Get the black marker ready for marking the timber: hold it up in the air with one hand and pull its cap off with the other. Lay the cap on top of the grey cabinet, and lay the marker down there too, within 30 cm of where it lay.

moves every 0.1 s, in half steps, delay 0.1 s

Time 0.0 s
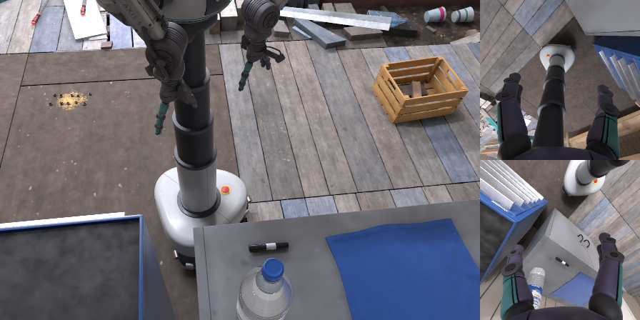C554 R475652388499600500560500580083t500450596i508549597m492549597e445563397 L516664432501600500439501420083t500550596i508451597m492451597e550594467

hold
R505500494t500504500i500496500m500496500 L501496490499500501500t500496500i500504500m500504500
R516500485500498500500t500507500i500493500m500493500 L506488476496498502500t500493500i500507500m500507500
R528500472500494500500t500510500i500490500m500490500 L509482460488494505500t500490500i500510500m500510500
R542502457500486500500t500510500i500490500m500490500 L512478448476490508500t500489500i500510500m500510500
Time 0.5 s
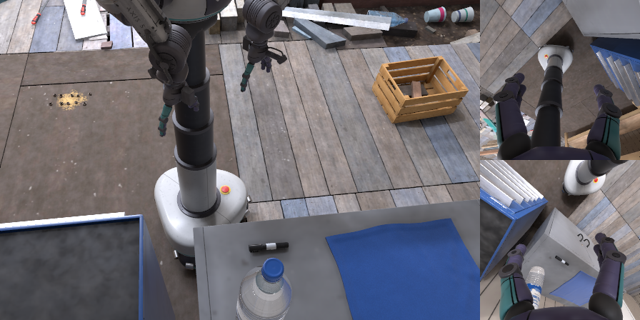C554 R477652385499600500559500581077t500455596i508543597m492543597e446564396 L517663428499600498440498420077t500545596i508456597m492456597e550594466

R548502449500478500500t500509500i500490500m500490500 L513480450469488510500t500491500i500511500m500511500
R553502448500472500500t500507500i500489500m500489500 L512482457465488512500t500493500i500511500m500511500
R553502448499468499500t500506500i500489500m500489500 L509482460465488512500t500495500i500511500m500511500
R553502448499466499500t500505500i500489500m500489500 L508482461465486512500t500495500i500511500m500511500
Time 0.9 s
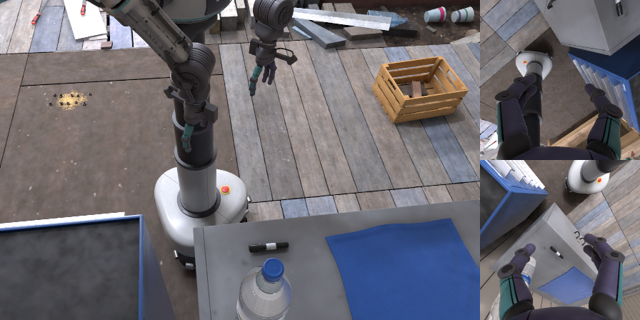C554 R488653375499600500544500590054t500466597i508531597m492531597e450570388 L520659417493596474449474418054t500534596i508469597m492469597e552594469

R551502446500466500500t500506500i500496500m500496500 L508484461465486512500t500494500i500505500m500505500
R551502446500468500500t500507500i500495500m500495500 L509484463465486512500t500493500i500505500m500505500
R553502448499468499500t500508500 L509484463465486514500t500492500
R553502448499466499500t500500499i500495499m500495499 L509484463465488514500t500499499i500505499m500505499
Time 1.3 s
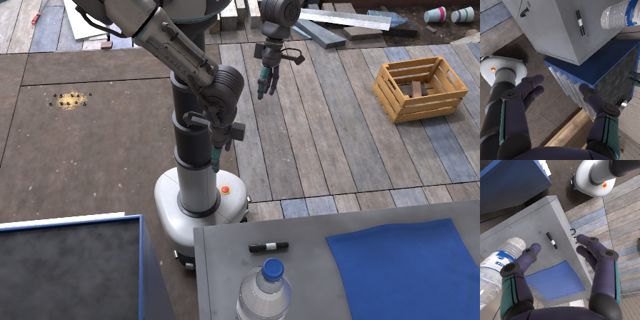C554 R500654363500600501521499598039t500473597i508523597m492523597e456578381 L521655408489585449461449423039t500527596i508477597m492477597e555596472

R553502448499466501500t500512497i500488497m500488497 L509484463465488512500t500488497i500512497m500512497
R554502446499466501500t500503500i500499500m500499500 L508486461465486512500t500497500i500501500m500501500
R552502445499470499500t500508498i500497499m500497499 L508486461465486512500t500493499i500503500m500503500
R551504446499478499500t500498501i500505501m500505501 L508486461465486512500t500502501i500494501m500494501
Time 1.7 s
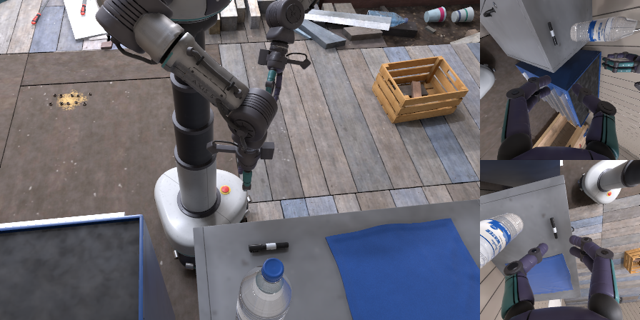C554 R512654351499600500495500600025t500480595i508517596m492517596e467588378 L523651399487568428474427437025t500520595i508483596m492483596e558603474

R543504455499486499500 L508486461465486512500
R531504469499492499500 L509484460465486512500
R519504482 L509484460465488512500i500498500m500498500
L506486460465488512500t500501500
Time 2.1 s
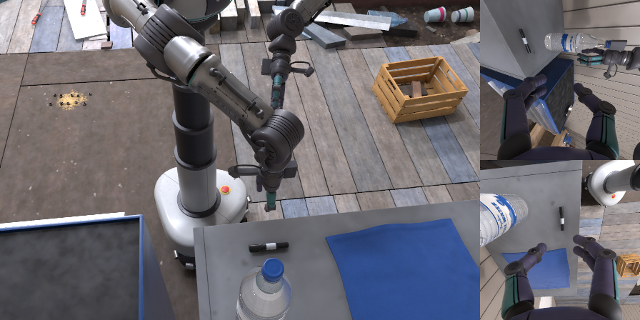C554 R520656343500600500485500599030t500479596i508520597m492520597e478599378 L525648390490546412487411456031t500521596i508479597m492479597e559617475

L508484456465486512500
L509480449467486510500
L510480450475490507500
L509482457485494505500
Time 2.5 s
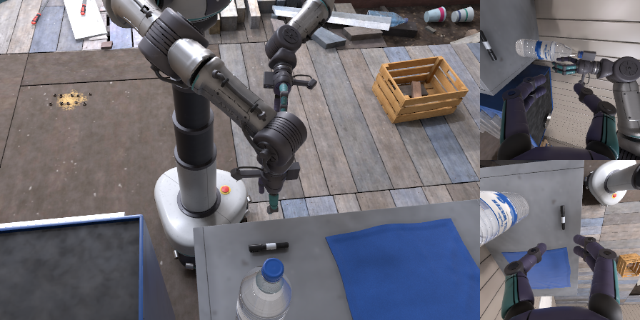C554 R520656343500600500486500599030t500479596i508521597m492521597e479601378 L527644380496522403498402478032t500522596i508479597m492479597e555631472

L507488471
hold
hold
hold
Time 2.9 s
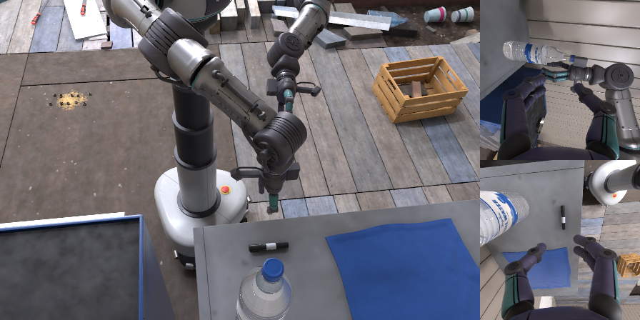C554 R520656343500600500486500599030t500479596i508521597m492521597e479601378 L529641375498517402500402483032t500522596i508479597m492479597e552633468

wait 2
R500506500e500508500 L500506500e499508499
R500516500e500518500 L500516500e499518499
R500526500e500528500 L499526501e500528500
R499536501e500536500 L499536501e500538500
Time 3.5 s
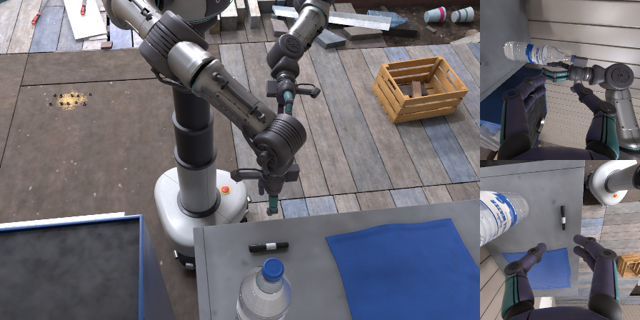C554 R520658343500600500486500599030t500479596i508521597m492521597e479603378 L529643375498517402500402483032t500522596i508479597m492479597e551635468

R499546501e500544500 L500546500e499546499
R500552500e501550499 L500554500e497552500
R500550500e501548499 L500550500e497548500
R499544501e500542500 L500542500e500542500
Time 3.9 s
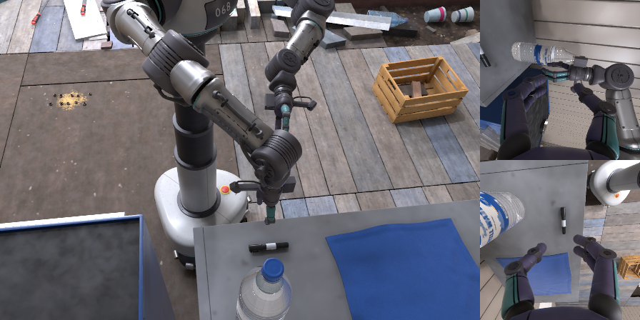C554 R520668343500600500486500599030t500479596i508521597m492521597e479612378 L529653375498518402500402482032t500522596i508479597m492479597e551645469

R499540501e500542500 L499540501e500542500
R500540500e500544500 L499540501e500542500
R500542500e500544500 L500542500e500542500
R499542501e500542500 L500542500e500542500
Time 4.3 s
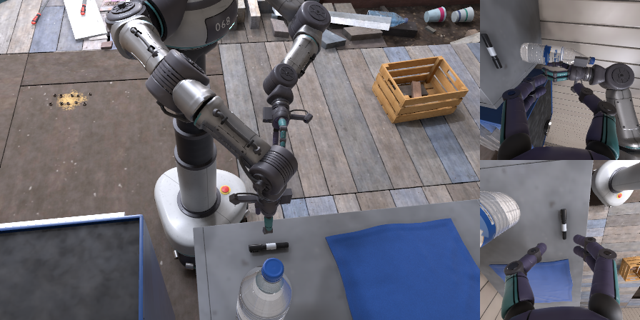C554 R520677343500600500486500599030t500479596i508521597m492521597e479622378 L529663375498517402500402483032t500522596i508479597m492479597e551654469

R499542501e500544500 L499542501e500544500
R500544500e500546500 L499544501e500546500
R500544500e500546500 L500544500e500544500
R500544500e500544500 L500544500e500544500
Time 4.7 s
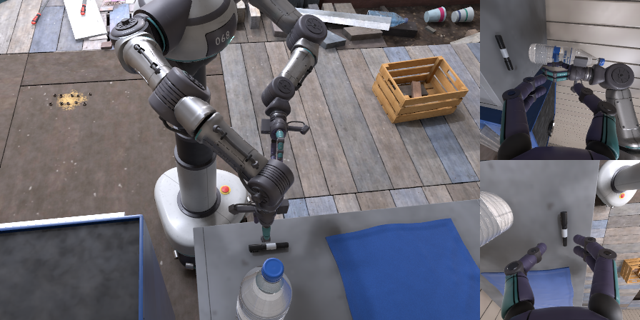C554 R520687343500600500486500599030t500479596i508521597m492521597e479631378 L529673375498517402500402483032t500522596i508479597m492479597e551664469

R499540501e500542500 L500540500e500542500
R499540501e500542500 L500540500e500542500
R500544500e500544500 L499544501e500544500
R500542500e501544501 L499542501e500542500
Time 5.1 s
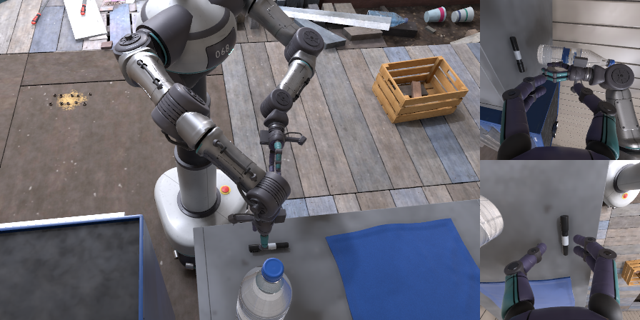C554 R520696343500600500486500599030t500479596i508521597m492521597e479641378 L529682375498517402500402483032t500522596i508479597m492479597e551674468

R500538500e500540500 L500538500e501540499
R500530500e499536501 L500530500e503534500
R500518500e500526500 L500518500e503522500
Le501508499
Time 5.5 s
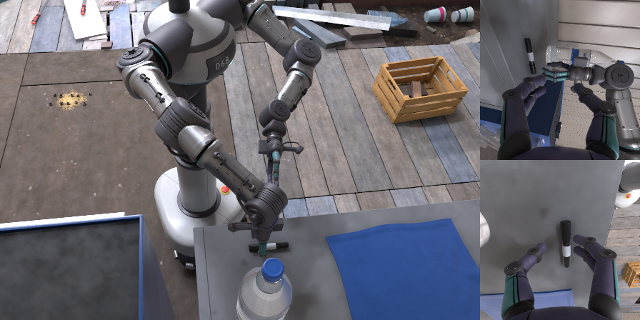C554 R520705343500600500486500599030t500479596i508521597m492521597e479650378 L529690375498517402500402483032t500522596i508479597m492479597e551682468

L499502501
hold
R499502501
hold
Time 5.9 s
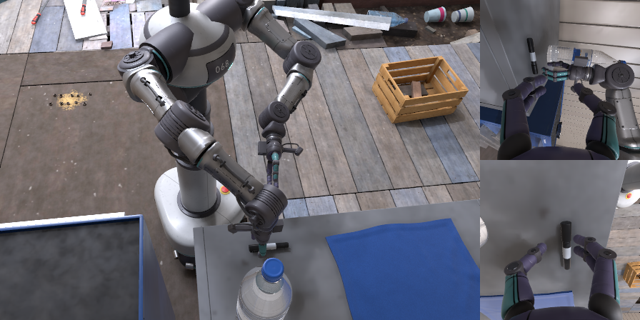C554 R520705343500600500486500599030t500479596i508521597m492521597e479651378 L528691375498517402499402483032t500522596i508479597m492479597e552683468

Rt500502500i500499500m500499500
R496508507500502500500t500503500i500498500m500498500
R491516513t500509498i500493499m500493499
R491526510501502501500t500501500i500498500m500498500
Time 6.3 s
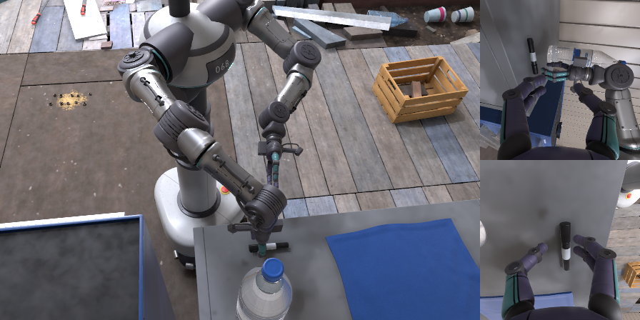C554 R520706343500600500486500599028t500480596i508520597m492520597e478650378 L529691375498517402500402483032t500522596i508479597m492479597e552683468

R496534504t500506498i500496499m500496499
R500532503500502500500t500500501i500500501m500500501
R500522503t500503501i500496501m500496501
R499510501t500503501
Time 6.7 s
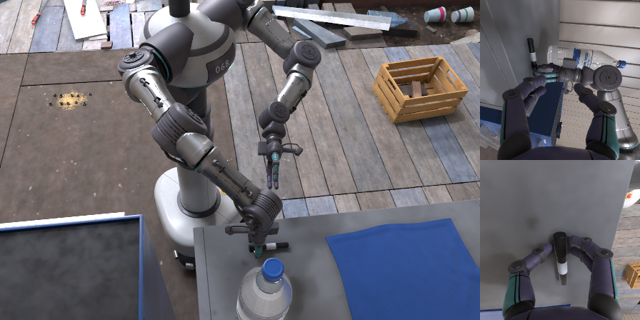C554 R519713345500600500488500599019t500486595i508516596m492516596e478652377 L529691375498517402500402483032t500522596i508479597m492479597e552683468

Rt500505500i500495500m500495500
Rt500505500i500494500m500494500
Rt500505500i500494500m500494500
Rt500504499i500496499m500496499
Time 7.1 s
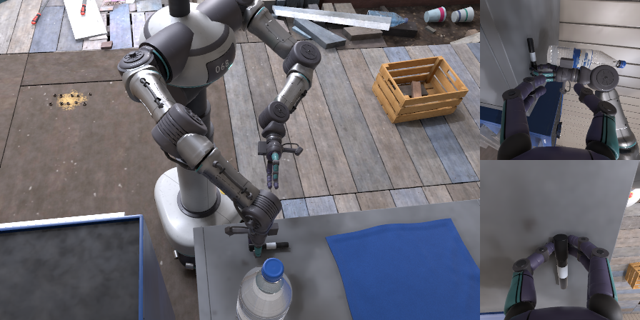C554 R519714345500600500488500599013t500489596i508513597m492513597e478652377 L528691375498517402500402483032t500522596i508479597m492479597e551683468

Rt500511494i500491496m500491496
Rt500518489i500485493m500485493
Rt500520488i500484492m500484492
Ri500484493m500484493
